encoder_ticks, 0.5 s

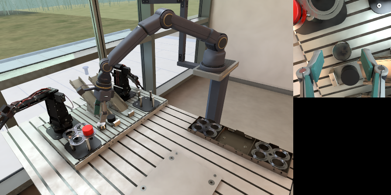R joints 22 61 -4 65 9 37 -15, 681 -244 98, 29 -8 -95, -26 -97 0, 62. Camera 1016 365 571, -62 -59 -51, -66 75 -5
2301,2737,2006,2786,2155,2475,1873,62

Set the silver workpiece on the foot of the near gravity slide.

2325,2757,2037,2751,2140,2513,1798,62
